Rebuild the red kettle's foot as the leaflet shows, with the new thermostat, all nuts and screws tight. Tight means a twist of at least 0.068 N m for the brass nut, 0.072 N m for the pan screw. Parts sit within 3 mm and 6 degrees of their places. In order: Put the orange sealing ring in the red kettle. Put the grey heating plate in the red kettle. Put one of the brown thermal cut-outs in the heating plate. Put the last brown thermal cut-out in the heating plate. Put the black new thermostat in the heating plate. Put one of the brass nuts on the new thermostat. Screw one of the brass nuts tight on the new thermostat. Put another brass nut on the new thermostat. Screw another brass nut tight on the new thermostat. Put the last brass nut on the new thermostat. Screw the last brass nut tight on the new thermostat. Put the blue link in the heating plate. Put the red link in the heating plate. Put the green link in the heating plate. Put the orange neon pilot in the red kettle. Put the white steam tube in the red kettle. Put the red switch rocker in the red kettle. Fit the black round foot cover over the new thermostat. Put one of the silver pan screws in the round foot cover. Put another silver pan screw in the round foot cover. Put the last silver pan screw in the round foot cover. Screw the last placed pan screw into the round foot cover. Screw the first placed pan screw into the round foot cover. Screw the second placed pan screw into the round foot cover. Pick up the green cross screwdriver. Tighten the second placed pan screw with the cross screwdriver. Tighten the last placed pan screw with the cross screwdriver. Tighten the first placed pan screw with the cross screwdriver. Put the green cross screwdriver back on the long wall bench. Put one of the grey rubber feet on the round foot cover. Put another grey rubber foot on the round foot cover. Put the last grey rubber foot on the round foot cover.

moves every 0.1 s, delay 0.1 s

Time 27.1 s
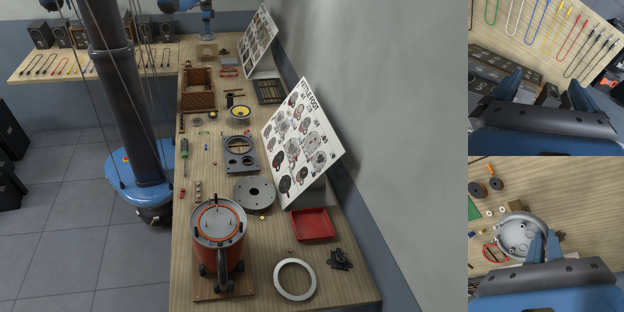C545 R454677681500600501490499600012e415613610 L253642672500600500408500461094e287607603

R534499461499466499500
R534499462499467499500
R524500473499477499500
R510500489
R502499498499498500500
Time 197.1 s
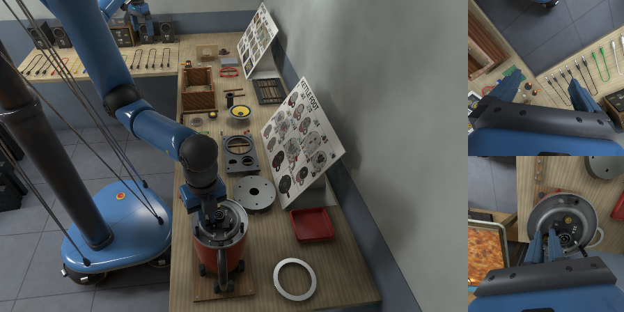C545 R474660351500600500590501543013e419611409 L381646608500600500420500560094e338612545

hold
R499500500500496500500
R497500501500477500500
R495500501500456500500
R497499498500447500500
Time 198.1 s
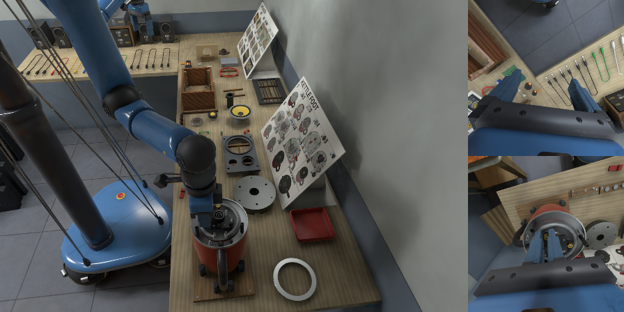C545 R473658349500600500483500599013e419610408 L381646608500600500420500560094e338612545

R500502497500446500500
R501504497499449500500
R501503498499468500500
hold
hold
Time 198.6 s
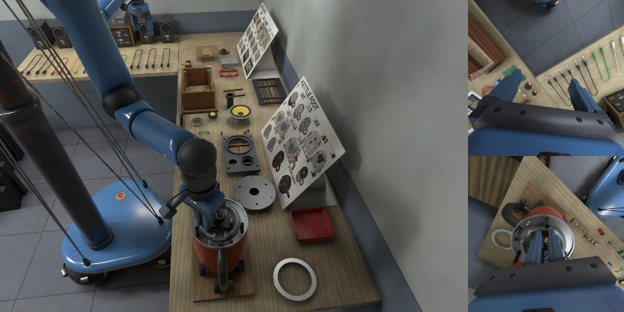C545 R474660348500600500418500557013e420610407 L381646608500600500420500560094e338612545

R500499500500500500500
hold
R500500500
hold
R500500501500500500487
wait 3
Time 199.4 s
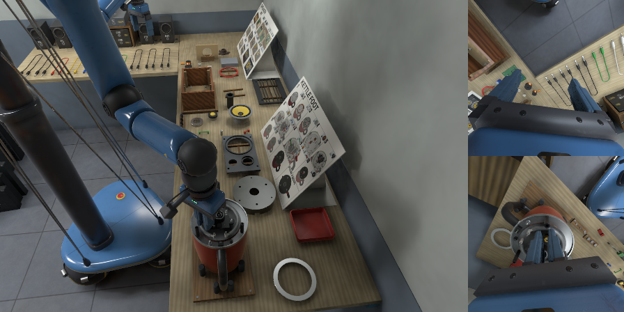C545 R474660348500600500417500556013e420610407 L381646608500600500420500560094e338612545

hold
hold
R500499500500504500500
R499499500500523500500
R498499501500544500500
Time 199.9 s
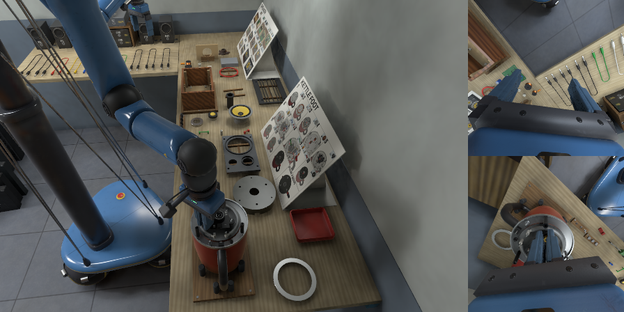C545 R473660348500600500422500562009e420610407 L381646608500600500420500560094e338612545

R499500502500553500500
R499500503500554499500
R499500503500554499500
R500500503501555500500
R501500504501555500500
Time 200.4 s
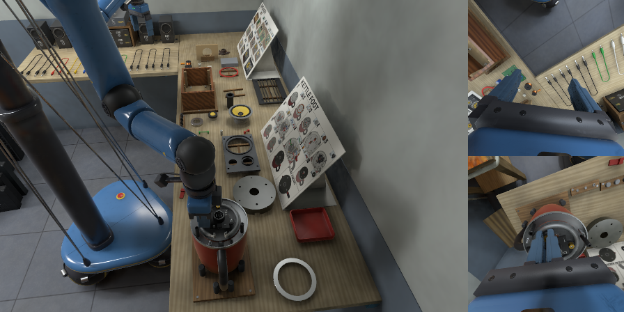C545 R473660350500600499511501599009e419610408 L381646608500600500420500560094e338612545

R501500504500554500500
R502500503500554500500
R503500502500551499515
R502500501500531499504
R501500501500510500500
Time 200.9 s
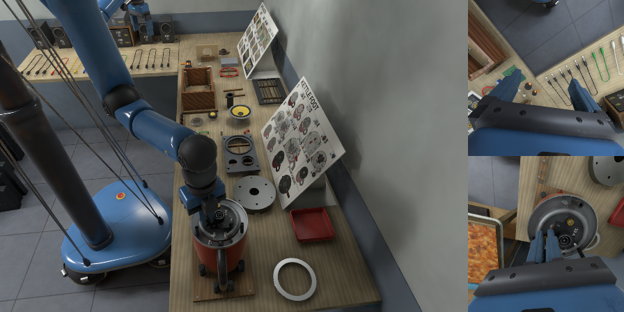C545 R473660351500600499589500546009e419611409 L381646608500600500420500560094e338612545

hold
R500500501501496500500
R498500500501477500500
R496500500500456500500
R496500499500447500500
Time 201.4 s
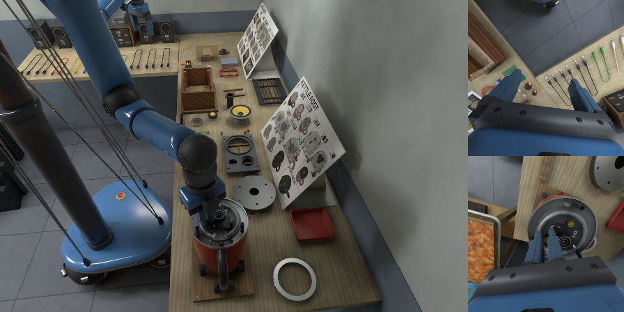C545 R473660351500600500577500564013e419611409 L381646608500600500420500560094e338612545

R498499496500445500500
R501496495500445500500
R503495496500446500500
R502497497500446500500
R501499497500445500500
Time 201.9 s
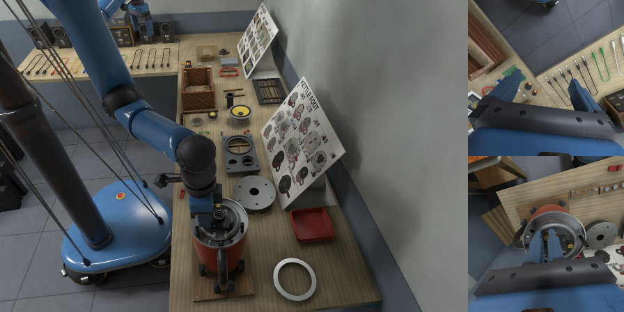C545 R473658349500600500484500599013e419610408 L381646608500600500420500560094e338612545

R500502497499445500500
R500504498499450500500
R500505499500469500500
hold
hold
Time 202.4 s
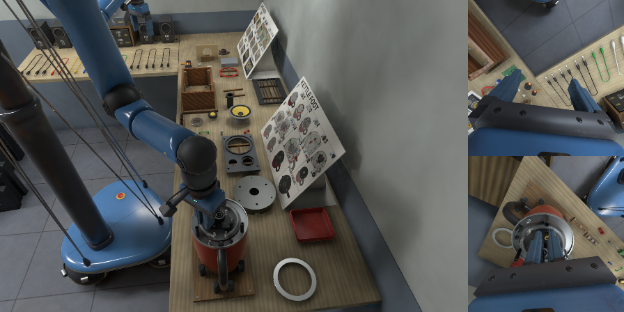C545 R474658348501600500418501557013e420610407 L381646608500600500420500560094e338612545

R499505499500500501500
hold
hold
R498500499
R498496499
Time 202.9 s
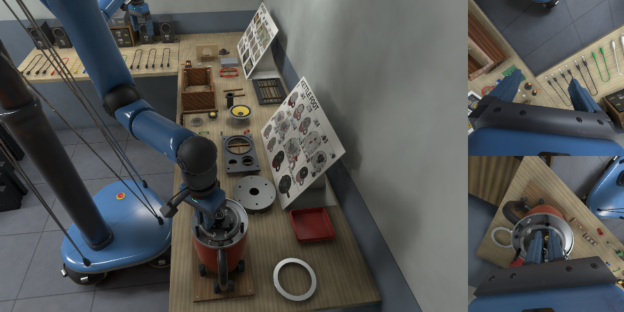C545 R474658348500600500417500556013e420609407 L381646608500600500420500560094e338612545

R500493499
R500493500
hold
R499498501500501500500
R499499500
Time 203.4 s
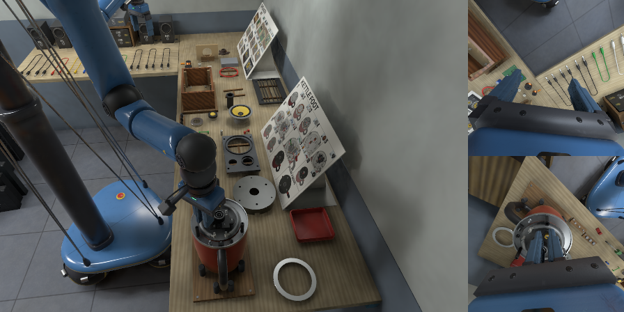C545 R473656348500600500417500556013e420610406 L381646608500600500420500560094e338612545

R499500499
hold
hold
hold
hold
R500502501
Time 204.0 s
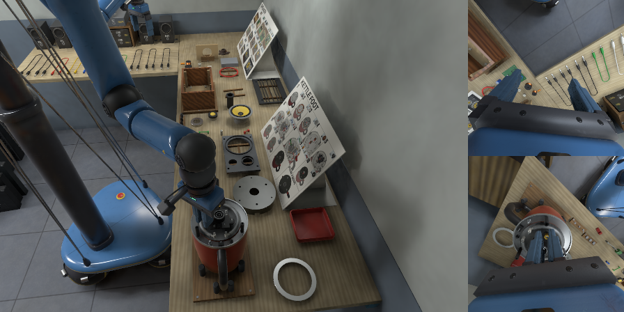C545 R473656348500600500418500557013e420610407 L381646607500600500420500560094e338612545

R501505501
R501508501
R501509500
R500505500
R500501500
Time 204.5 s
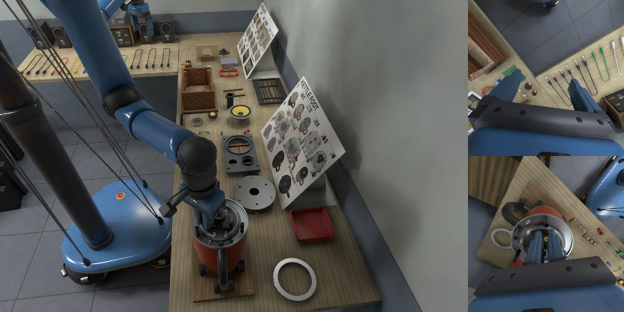C545 R474659348500600500418500557013e420610407 L381646608500600500420500560094e338612545

hold
hold
R499500501500517500500
R498500501500535500500
R498500501500540500500
R499499502500537500487
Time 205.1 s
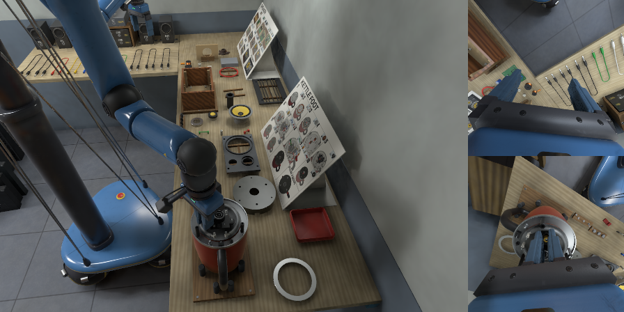C545 R473660349500600500435500576013e419610407 L381646608500600500420500560094e338612545

R499499501500523500500
R499500500500508500500
hold
hold
hold
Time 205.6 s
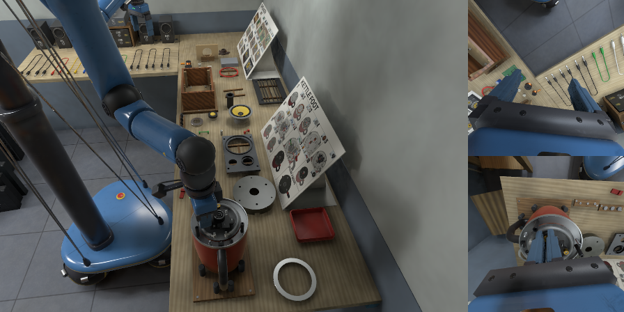C545 R473659349500600500467500594009e419610408 L381646608500600500420500560094e338612545

R500500501500503500500
R500500501500520500500
R500500502500538500500
R500500503500546500500
R500500503500548500500
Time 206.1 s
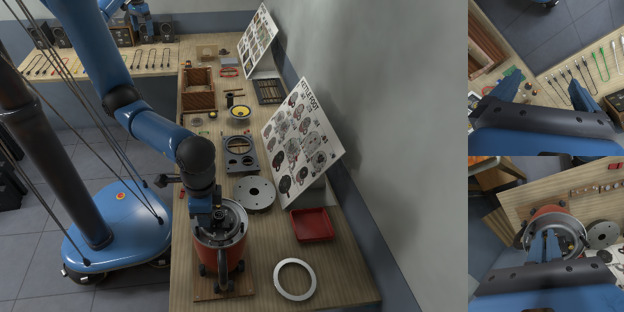C545 R473659350500600500506500600009e419610408 L381646608500600500420500560094e338612545

R501500503500548500500
R501500503500547500500
R502500502500547500500
R502500502500545500515
R501500501500528500504
